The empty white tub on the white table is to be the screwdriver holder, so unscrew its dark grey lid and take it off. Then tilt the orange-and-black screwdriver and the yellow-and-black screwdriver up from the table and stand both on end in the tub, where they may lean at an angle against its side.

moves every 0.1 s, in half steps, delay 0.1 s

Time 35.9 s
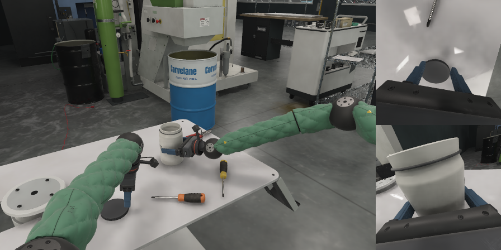C526 R476652510410514541541500591100e638590456 L449659432485599500511502401062e455582305

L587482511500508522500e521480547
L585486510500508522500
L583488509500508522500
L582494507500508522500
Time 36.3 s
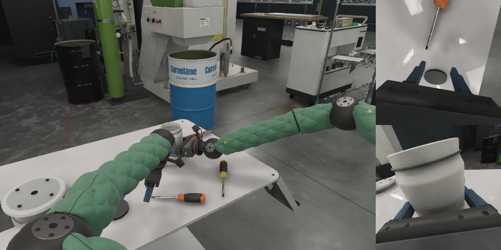C526 R476652510410514541541500591100e638590456 L465656434470595501505503400062e458576311

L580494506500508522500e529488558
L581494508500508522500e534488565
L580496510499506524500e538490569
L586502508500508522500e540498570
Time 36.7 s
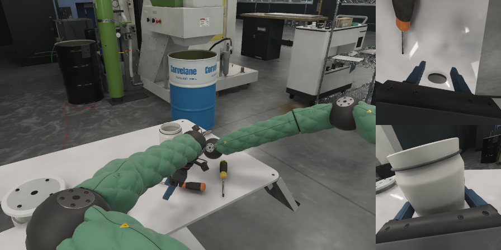C526 R476652510410514541541500591100e637590456 L482656436455589503499503400062e462572320

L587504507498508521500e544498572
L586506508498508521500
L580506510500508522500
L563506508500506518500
